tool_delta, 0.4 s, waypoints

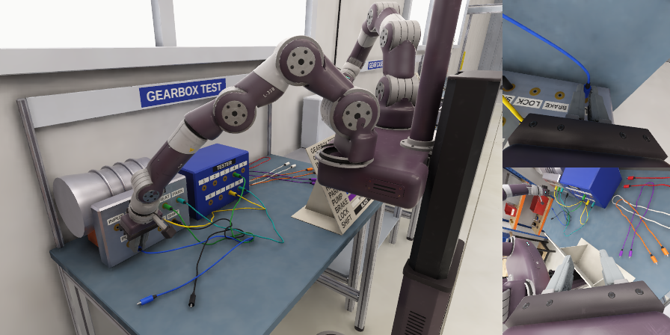R 321 218 1279, -54 68 -50, -14 51 85, 50. L -315 507 724, -32 91 26, -63 0 -78, 12. Base. Camera 1431, 0 36 93, 100 0 0

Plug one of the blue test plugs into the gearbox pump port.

R499499499 L488500510499499500488 B500500500
